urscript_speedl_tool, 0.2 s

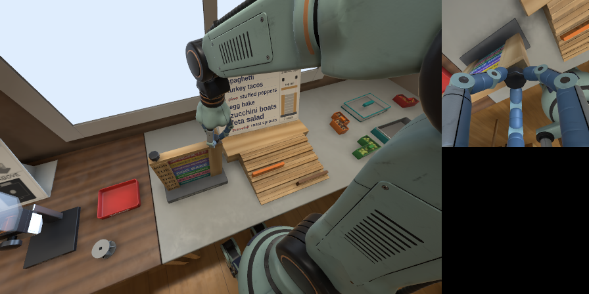R -20 419 330, 0 100 0, 75 0 -67, 23, tips 0 -20 146, 18 10 145, -15 10 145. Base. Camera 692, 0 82 57, 100 0 0

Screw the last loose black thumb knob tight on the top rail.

speedl(in_tool([0.000, 0.000, 0.000, 0.00, 0.00, 0.00]), a=5)
rq_move(241)
set_thumb([0.000, -0.035, 0.018])
set_index([0.033, 0.027, 0.026])
set_middle([-0.031, 0.029, 0.022])
set_base([0.000, 0.000, 0.00])
